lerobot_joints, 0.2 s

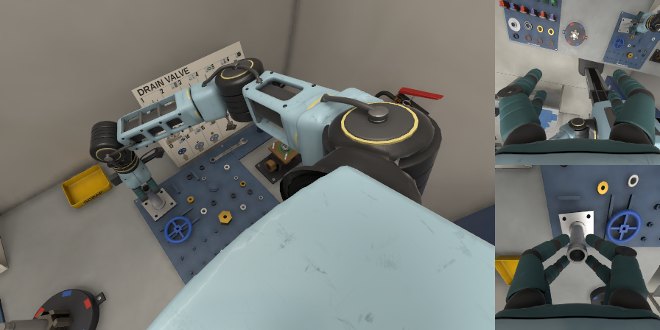R joints 69 26 -93 77 -107 74 66, 509 -111 123, 0 0 -100, -98 21 0, 21, tips 19 -18 131, 19 19 131, -19 19 131, -19 -19 131. L joints 157 42 -120 86 -44 112 -50, 394 241 641, 0 0 -100, 0 -100 0, 100, tips 19 58 131, 19 -58 131, -19 -58 131, -19 58 131. Torso joints 900. Base. Head -52 58. Camera 97 -54 728, 32 -42 -85, -79 -61 0
{"right_j1.pos": 68.6, "right_j2.pos": 25.6, "right_j3.pos": -92.6, "right_j4.pos": 76.6, "right_j5.pos": -106.9, "right_j6.pos": 74.1, "right_j7.pos": 66.0, "right_grip.pos": 19, "right_thumb_x.pos": 18.6, "right_thumb_y.pos": -18.4, "right_thumb_z.pos": 131.2, "right_index_x.pos": 18.6, "right_index_y.pos": 18.7, "right_index_z.pos": 131.1, "right_middle_x.pos": -18.6, "right_middle_y.pos": 19.4, "right_middle_z.pos": 131.1, "right_ring_x.pos": -18.6, "right_ring_y.pos": -19.5, "right_ring_z.pos": 131.0, "left_j1.pos": 157.2, "left_j2.pos": 42.1, "left_j3.pos": -120.3, "left_j4.pos": 86.3, "left_j5.pos": -44.4, "left_j6.pos": 112.4, "left_j7.pos": -49.8, "left_grip.pos": 89, "left_thumb_x.pos": 18.6, "left_thumb_y.pos": 58.0, "left_thumb_z.pos": 130.9, "left_index_x.pos": 18.6, "left_index_y.pos": -58.2, "left_index_z.pos": 130.9, "left_middle_x.pos": -18.6, "left_middle_y.pos": -58.2, "left_middle_z.pos": 130.9, "left_ring_x.pos": -18.6, "left_ring_y.pos": 58.0, "left_ring_z.pos": 130.8, "t1.pos": 900.3, "forward.pos": 0.0, "left.pos": 0.0, "turn_left.pos": 0.0, "pan.pos": -52.2, "tilt.pos": 57.9}

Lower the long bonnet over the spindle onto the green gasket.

{"right_j1.pos": 68.6, "right_j2.pos": 25.6, "right_j3.pos": -92.6, "right_j4.pos": 76.6, "right_j5.pos": -106.9, "right_j6.pos": 74.1, "right_j7.pos": 66.0, "right_grip.pos": 11, "right_thumb_x.pos": 18.6, "right_thumb_y.pos": -13.4, "right_thumb_z.pos": 131.2, "right_index_x.pos": 18.6, "right_index_y.pos": 13.8, "right_index_z.pos": 131.1, "right_middle_x.pos": -18.6, "right_middle_y.pos": 14.5, "right_middle_z.pos": 131.1, "right_ring_x.pos": -18.6, "right_ring_y.pos": -14.5, "right_ring_z.pos": 131.0, "left_j1.pos": 157.2, "left_j2.pos": 42.1, "left_j3.pos": -120.4, "left_j4.pos": 86.3, "left_j5.pos": -44.4, "left_j6.pos": 112.4, "left_j7.pos": -49.8, "left_grip.pos": 89, "left_thumb_x.pos": 18.6, "left_thumb_y.pos": 58.2, "left_thumb_z.pos": 130.8, "left_index_x.pos": 18.6, "left_index_y.pos": -57.8, "left_index_z.pos": 130.8, "left_middle_x.pos": -18.6, "left_middle_y.pos": -57.8, "left_middle_z.pos": 130.8, "left_ring_x.pos": -18.6, "left_ring_y.pos": 57.6, "left_ring_z.pos": 130.7, "t1.pos": 900.3, "forward.pos": -0.1, "left.pos": 0.0, "turn_left.pos": 0.0, "pan.pos": -52.1, "tilt.pos": 57.8}
